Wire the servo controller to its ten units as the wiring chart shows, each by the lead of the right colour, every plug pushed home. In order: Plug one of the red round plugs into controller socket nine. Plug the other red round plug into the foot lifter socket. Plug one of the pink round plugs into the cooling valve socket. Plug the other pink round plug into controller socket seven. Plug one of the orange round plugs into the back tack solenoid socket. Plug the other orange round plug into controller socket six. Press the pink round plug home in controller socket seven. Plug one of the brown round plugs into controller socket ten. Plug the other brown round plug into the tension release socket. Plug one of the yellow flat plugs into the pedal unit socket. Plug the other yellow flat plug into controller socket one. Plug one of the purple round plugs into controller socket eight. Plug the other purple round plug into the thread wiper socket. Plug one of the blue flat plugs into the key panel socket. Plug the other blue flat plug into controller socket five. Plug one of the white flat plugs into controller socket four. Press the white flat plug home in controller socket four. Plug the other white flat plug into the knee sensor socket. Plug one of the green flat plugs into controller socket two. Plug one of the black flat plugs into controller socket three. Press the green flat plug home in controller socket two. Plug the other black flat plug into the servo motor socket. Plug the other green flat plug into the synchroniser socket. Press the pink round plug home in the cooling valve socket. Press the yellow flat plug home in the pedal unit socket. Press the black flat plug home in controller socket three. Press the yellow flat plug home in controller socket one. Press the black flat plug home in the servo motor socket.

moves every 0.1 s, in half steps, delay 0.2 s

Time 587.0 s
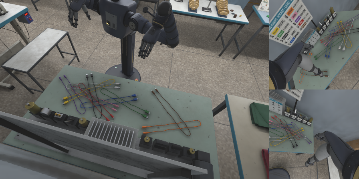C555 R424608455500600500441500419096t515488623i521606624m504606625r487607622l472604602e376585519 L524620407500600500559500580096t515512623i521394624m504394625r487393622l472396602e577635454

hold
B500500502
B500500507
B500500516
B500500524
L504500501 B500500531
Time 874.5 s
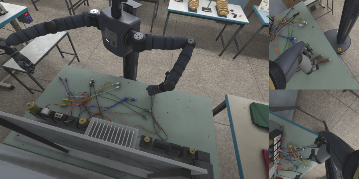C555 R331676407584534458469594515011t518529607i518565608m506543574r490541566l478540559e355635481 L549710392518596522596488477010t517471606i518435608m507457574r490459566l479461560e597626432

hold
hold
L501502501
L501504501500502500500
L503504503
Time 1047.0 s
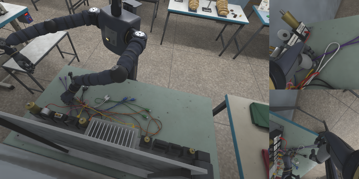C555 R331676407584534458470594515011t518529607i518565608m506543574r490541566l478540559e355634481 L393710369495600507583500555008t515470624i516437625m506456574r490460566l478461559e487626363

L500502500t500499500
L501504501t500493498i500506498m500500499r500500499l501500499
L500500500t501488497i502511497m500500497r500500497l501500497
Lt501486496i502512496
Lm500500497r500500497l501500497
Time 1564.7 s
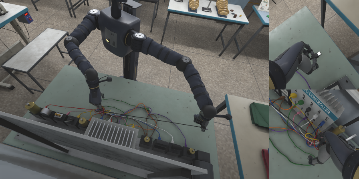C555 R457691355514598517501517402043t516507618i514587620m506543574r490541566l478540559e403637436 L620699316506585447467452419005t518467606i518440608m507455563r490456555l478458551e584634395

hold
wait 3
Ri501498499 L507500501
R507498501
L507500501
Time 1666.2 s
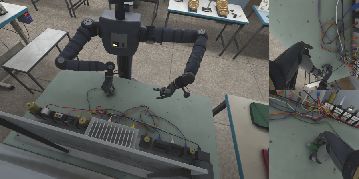C555 R467715388523597488453500411012t517528607i517567608m506544574r490540566l479539560e389656411 L547676365406534503466406501071t515512623i515395624m507457574r490460566l478461560e613614437

R500506500
R500500500t501499500
hold
hold
hold
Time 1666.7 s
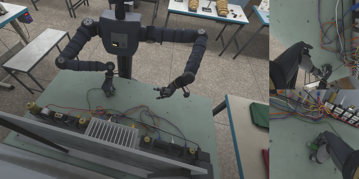C555 R467715388523597488453500411012t517528606i517566608m506544574r490540566l479539560e389656411 L547676365406534503466406501071t515512623i515395624m507457574r490460566l478461560e613614437

hold
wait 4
Rt500504500i501496500
Rt500505500i501495500
Ri500495500
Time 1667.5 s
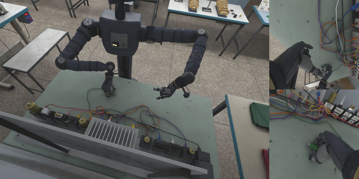C555 R467715388523597488453500411013t518527606i517566608m506544574r490540566l479539560e389656411 L547676365406534503466406501071t515512623i515395624m507457574r490460566l478461560e613614437

Ri500495500
Ri500495500
Rt500504498i501494497m500500499r500500499l500500499
Rt501511494i502489493m500500497r500500497l501500497
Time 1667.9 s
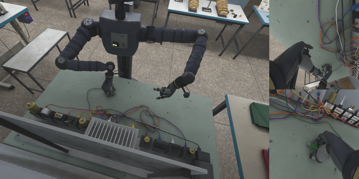C555 R467715388523597488453500411006t518531607i518561608m506544574r490540566l479539560e389656411 L547676365406534503466406501071t515512623i515395624m507457574r490460566l478461560e613614437

R500502500t502517490i504484489
Rm500500497r500500497l501500497
R500502500t502519490i504482489m500500497r500500497l500500497
Rm500500497r500500497
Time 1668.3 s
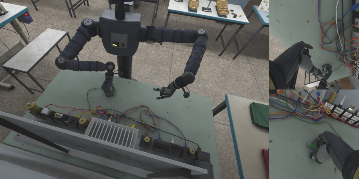C555 R467715388523597488453500411005t518532606i518560608m506544571r490540563l479539557e389656411 L547676365406534503466406501071t515512623i515395624m507457574r490460566l478461560e613614437

Rt501519489m500500497r500500497l500500498
Rm500500497r500501497l500501498
hold
Rm500500497r500501498l500501498
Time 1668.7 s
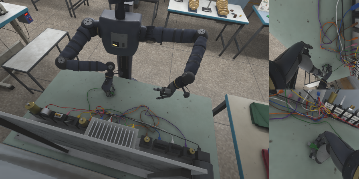C555 R467715388523597488453500411005t518532606i518560608m507544567r490540560l479539554e389656411 L547676365406534503466406501071t515512623i515395624m507457574r490460566l478461560e613614437

hold
hold
R500502500m500501498r499501499l500501499
hold
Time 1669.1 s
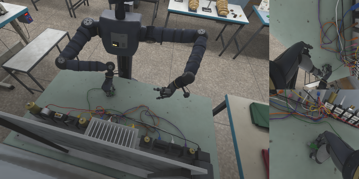C555 R467715388523597488453500411005t518532606i518560608m507544563r490542557l478541551e389656411 L547676365406534503466406501071t515512623i515395624m507457574r490460566l478461560e613614437

hold
Rr500501499
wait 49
Rt500519490i504481488r500501500
hold
hold
hold
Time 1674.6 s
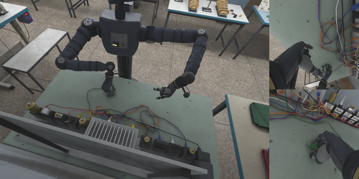C555 R467715388523597488453500411005t518532607i518560608m507545562r490543556l478541551e389656411 L547675365406534503466406501071t515512623i515395624m507457574r490460566l478461560e613614437

R500502500
hold
hold
hold
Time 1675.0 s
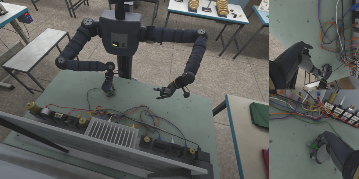C555 R467715388523597488453500412005t518533607i518560608m507545562r490543556l478541551e389656411 L547676365406534503466406501071t515512623i515395624m507457574r490460566l478461560e613614437

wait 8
R499492499
R496480499
R489464500500504500500
R479456504500506500500e487462496
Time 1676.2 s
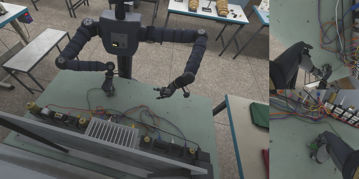C555 R467714388523597488453500412005t517533607i518560609m507545562r490543556l478541551e388655411 L547676365406534503466406501071t515512623i515395624m507457574r490460566l478461560e613614437

R465450507500512500500e479446498
R449448508500516500500e469436505
R442450510500518500500e466436511
R439456510500520500500e462450518
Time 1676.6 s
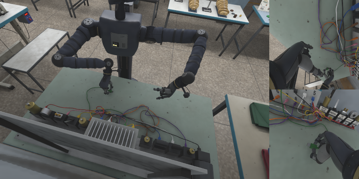C555 R461704389522597487448500415005t516533607i518560609m507545562r490543556l478541551e384645411 L547675365406533503467406501071t515512623i515395624m507457574r490460566l478461560e613614437

R439454510500520500500e460456525
R441454508501520501500e462446524
R439458510501522501500e463450528
R436462510500524500500
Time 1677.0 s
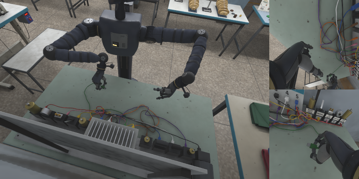C555 R448694391520596483436500423005t516533607i518560609m507545562r490543556l478541551e375634416 L547675365406533503467406501071t515512623i515395624m507457574r490460566l478461560e613614437

R436468507500524500500t504518490i504481487
R435476502501526501500e466474537
R436486498501528501500e473466532
R441492494500528500500e473478532
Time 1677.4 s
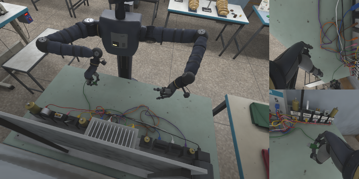C555 R435687392517596480423500436005t517533607i518560608m507545562r490543556l478541551e367627424 L547676365406533503467406501071t515512623i515395624m507457574r490460566l478461560e613614437

R443496491500528500500
R441498491500528503500
R441500491500528503500
R442502493500530500500
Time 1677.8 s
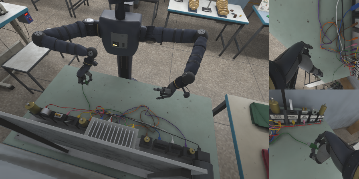C555 R422685391513597477412500453005t518532607i518559608m507545562r490543556l478541551e361625430 L547676365406533503467406501071t515512623i515395624m507457574r490460566l478461560e613614437

R445502493500528500500
R443500491500528500500
R441500491500528500500
R439500490500528500500
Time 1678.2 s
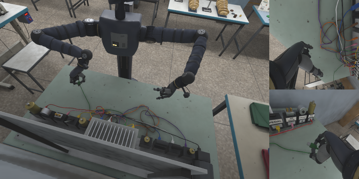C555 R409685389507597475404500472005t518532607i518559608m507545562r490543556l478541551e357626436 L547676365406534503467406501071t515512623i515395624m507457574r490460566l478461560e613614437

R441504483500528503500
R445506473500528503500
R452510457500526500500
R458514446500522500500e509500483
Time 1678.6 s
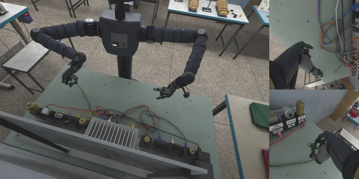C555 R396686385501597474400500493005t518532607i518559608m507545562r490543556l478541551e354627440 L547675365406534503466406501071t515512623i515395624m507457574r490460566l478461560e613614437

R462520439501518501500e516500473 Le500500500
R466522435500516503500
R472522432499516501500
R475522432499514501500
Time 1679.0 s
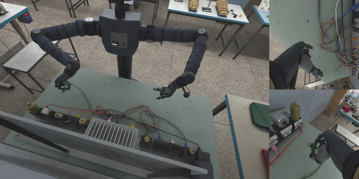C555 R387690374497597475400499509005t518532607i518559608m507545562r490543556l478541551e357628435 L547676365406534503466406501071t515512623i515395624m507457574r490460566l478461560e613614437

R478532438500512500500
R479536442500510500500
R485538450
R490536465
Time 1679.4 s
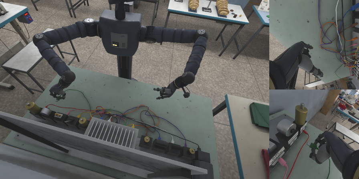C555 R382695360495597476402499519005t519532607i518559608m507545562r490543556l478541551e363631427 L547676365406534503466406501071t515512623i515395624m507457574r490460566l478461560e613614437

R494528477499500501500
R496518484
R496510493
hold
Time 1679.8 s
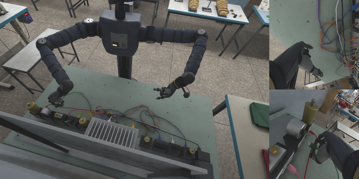C555 R380702352494597476402499521005t519532607i518559608m507545562r490543556l478541551e367634423 L547676365406534503466406501071t515512623i515395624m507457574r490460566l478461560e613614437

hold
hold
hold
hold
R501498499
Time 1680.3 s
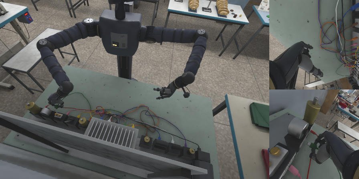C555 R379703352494597476402499521005t519532607i518559608m507545562r490543556l478541551e367634423 L547676365406534503466406501071t515512623i515395624m507457574r490460566l478461560e613614437

Rt500519489i504481486
hold
hold
hold
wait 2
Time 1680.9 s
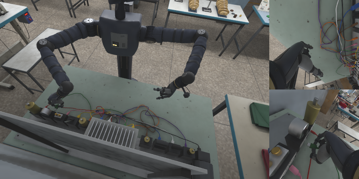C555 R379703352494597476402499521005t517533607i519560609m507545562r490543556l478541551e367634423 L547676365406534503466406501071t515512623i515395624m507457574r490460566l478461560e613614437

hold
hold
hold
hold
Rt503518490
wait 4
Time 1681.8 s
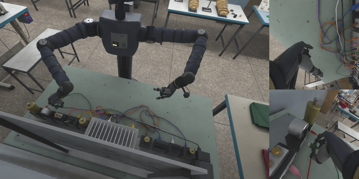C555 R379703352494597476402499521005t517532607i519559608m507545562r490543556l478541551e367634423 L547676365406534503466406501071t515512623i515395624m507457574r490460566l478461560e613614437

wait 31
Rt503518490
hold
hold
hold
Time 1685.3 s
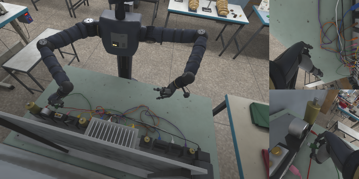C555 R379703352494597476402499521005t518532607i519559608m507545562r490543556l478541551e367634423 L547676365406534503466406501071t515512623i515395624m507457574r490460566l478461560e613614437

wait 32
R501500499500502500500
R500500497499506501500
R500502497497508503500
R500502494497508503500
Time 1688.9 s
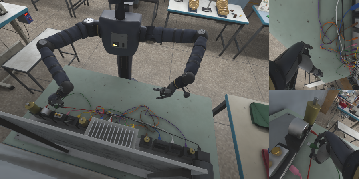C555 R379703351493597475402499522005t519532607i519559608m507545562r490543556l478541551e368634422 L547676365406534503466406501071t515512623i515395624m507457574r490460566l478461560e613614437

R500502494497508503500
R500504494497510503500
R501508496497510503500
R500510497
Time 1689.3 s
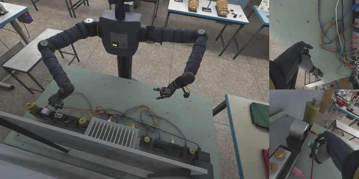C555 R379703350490596474404497528005t519532607i519559608m507545562r490543556l478541551e370635420 L547676365406534503466406501071t515512623i515395624m507457574r490460566l478461560e613614437

R500512497500504500500
R500512497500502500500
R500510497
R499506499
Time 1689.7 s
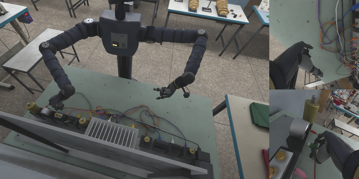C555 R379706349488596474405497532005t519532607i519559608m507545562r490543556l478541551e371637419 L547676365406534503466406501071t515512623i515395624m507457574r490460566l478461560e613614437

R500504500
hold
hold
hold
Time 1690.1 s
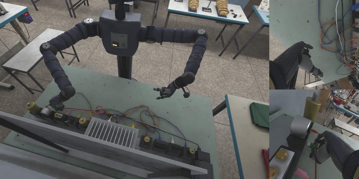C555 R379707349488596474405497532005t519532607i519559608m507545562r490543556l478541551e372638419 L547676365406534503466406501071t515512623i515395624m507457574r490460566l478461560e613614437

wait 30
Rt503518490
hold
hold
hold
hold
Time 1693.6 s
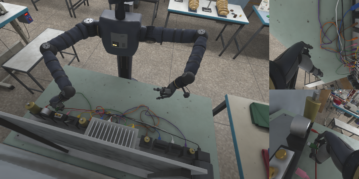C555 R379707349488596474405497532005t519532607i519559608m507545562r490543556l478541551e371638419 L547676365406534503466406501071t515512623i515395624m507457574r490460566l478461560e613614437

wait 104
R497500500500498500500
R497500500500496500500
R499500501500494500500
R500500500501492499500
R499500499501492499500
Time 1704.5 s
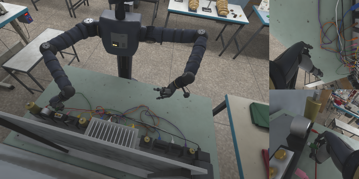C555 R379707349488596473405497530005t519532607i519559608m507545562r490543556l478541551e371637420 L547676365406534503466406501071t515512623i515395624m507457574r490460566l478461560e613614437

R499500499500492500500
R499500499501492501500
R499500499503492500500
R499500499501494499500
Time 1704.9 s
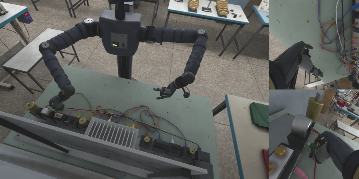C555 R379707349490596474403496524005t519532607i519559608m507545562r490543556l478541551e370637420 L547676365406534503466406501071t515512623i515395624m507457574r490460566l478461560e613614437

R497500500500496500500t501518491
R499500501500496500500
hold
R500498500
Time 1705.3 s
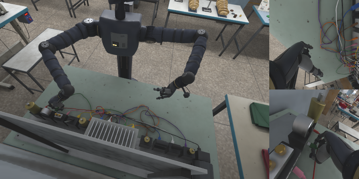C555 R379707349491596474402497520005t519532607i519559608m507545562r490543556l478541551e369637421 L547676365406534503466406501071t515512623i515395624m507457574r490460566l478461560e613614437

hold
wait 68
R499502499
hold
R500502497
